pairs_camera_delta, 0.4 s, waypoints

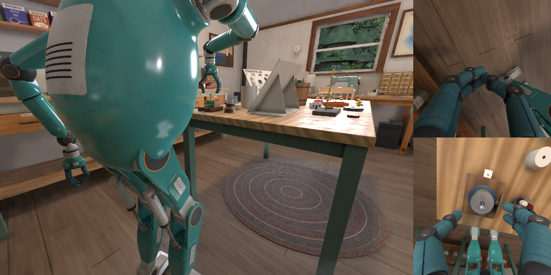R 22 -283 1040, 2 95 30, 91 11 -40, 74, tips 0 -45 146, 12 44 147, -12 47 147. L -627 228 851, 2 95 30, 91 -14 39, 0, tips 0 4 145, 12 -3 146, -12 -3 146. Base. Camera 936, -2 -96 -29

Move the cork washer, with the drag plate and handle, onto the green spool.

R: position x=-4 y=-1 z=-66 rotation rx=-0.5 ry=-13.1 rz=-3.7 grip=-10 thumb thumb_x=+0 thumb_y=+4 thumb_z=+0 index index_x=+0 index_y=-5 index_z=+0 middle middle_x=+0 middle_y=-4 middle_z=+0 | L: position x=+0 y=+0 z=+0 thumb thumb_x=+0 thumb_y=-6 thumb_z=-3 index index_x=+0 index_y=+5 index_z=-2 middle middle_x=+0 middle_y=+5 middle_z=-2 | base forward=+0 left=+0 turn_left=+0.0
